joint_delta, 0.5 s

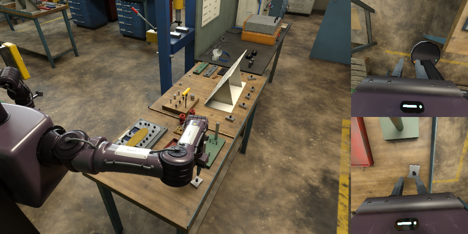R joints 102 89 -118 92 -74 0 -73, 372 -532 946, 0 0 -100, -26 -97 0, 32. L joints 124 67 -120 134 -82 10 -36, 349 255 1065, 0 0 -100, -18 -98 0, 31. Torso joints 815. Base. Camera -306 -641 1826, 74 21 -63, 26 -97 -2

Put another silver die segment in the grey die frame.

R438477477456583517646500 L500500500500500500500500 B500500500
